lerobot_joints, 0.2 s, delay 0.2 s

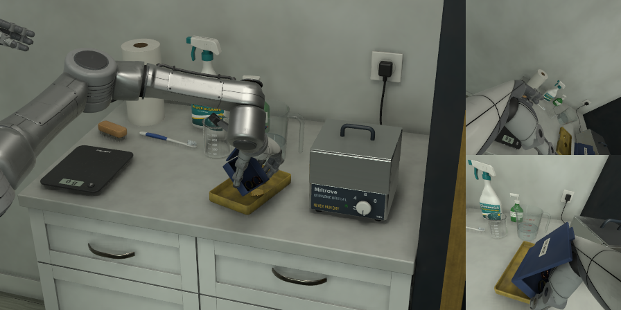R joints 97 15 125 73 -58 -66 -50, 723 -471 97, 15 34 -93, 91 -40 0, 78, tips 11 5 134, 25 98 135, 7 99 135, -12 94 131. L joints 63 38 -26 128 49 -86 129, 629 30 412, 19 -91 -37, -91 -30 27, 104, tips 9 10 133, 25 -112 135, 7 -113 135, -11 -113 131. Torso joints 755. Camera -772 -967 979, 83 30 -47, 33 -95 -2
{"right_j1.pos": 97.4, "right_j2.pos": 15.5, "right_j3.pos": 125.1, "right_j4.pos": 73.0, "right_j5.pos": -57.8, "right_j6.pos": -65.9, "right_j7.pos": -50.4, "right_grip.pos": 75, "right_thumb_x.pos": 11.1, "right_thumb_y.pos": 4.6, "right_thumb_z.pos": 134.0, "right_index_x.pos": 25.0, "right_index_y.pos": 98.0, "right_index_z.pos": 135.4, "right_middle_x.pos": 6.6, "right_middle_y.pos": 99.3, "right_middle_z.pos": 135.3, "right_ring_x.pos": -11.8, "right_ring_y.pos": 93.9, "right_ring_z.pos": 130.9, "left_j1.pos": 62.7, "left_j2.pos": 37.6, "left_j3.pos": -25.8, "left_j4.pos": 127.6, "left_j5.pos": 48.9, "left_j6.pos": -86.4, "left_j7.pos": 129.4, "left_grip.pos": 100, "left_thumb_x.pos": 8.8, "left_thumb_y.pos": 9.9, "left_thumb_z.pos": 133.1, "left_index_x.pos": 24.9, "left_index_y.pos": -112.5, "left_index_z.pos": 134.8, "left_middle_x.pos": 6.5, "left_middle_y.pos": -112.5, "left_middle_z.pos": 135.3, "left_ring_x.pos": -11.4, "left_ring_y.pos": -113.2, "left_ring_z.pos": 131.3, "t1.pos": 754.9}

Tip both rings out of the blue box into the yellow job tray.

{"right_j1.pos": 93.6, "right_j2.pos": 15.6, "right_j3.pos": 125.1, "right_j4.pos": 65.0, "right_j5.pos": -46.5, "right_j6.pos": -74.3, "right_j7.pos": -42.2, "right_grip.pos": 60, "right_thumb_x.pos": 11.9, "right_thumb_y.pos": 32.3, "right_thumb_z.pos": 131.8, "right_index_x.pos": 23.6, "right_index_y.pos": 81.7, "right_index_z.pos": 135.6, "right_middle_x.pos": 6.4, "right_middle_y.pos": 90.9, "right_middle_z.pos": 134.4, "right_ring_x.pos": -11.4, "right_ring_y.pos": 92.2, "right_ring_z.pos": 131.0, "left_j1.pos": 62.7, "left_j2.pos": 37.6, "left_j3.pos": -25.8, "left_j4.pos": 127.7, "left_j5.pos": 48.8, "left_j6.pos": -86.5, "left_j7.pos": 129.4, "left_grip.pos": 100, "left_thumb_x.pos": 8.8, "left_thumb_y.pos": 9.9, "left_thumb_z.pos": 133.1, "left_index_x.pos": 24.9, "left_index_y.pos": -112.5, "left_index_z.pos": 134.8, "left_middle_x.pos": 6.5, "left_middle_y.pos": -112.5, "left_middle_z.pos": 135.3, "left_ring_x.pos": -11.4, "left_ring_y.pos": -113.2, "left_ring_z.pos": 131.3, "t1.pos": 755.3}
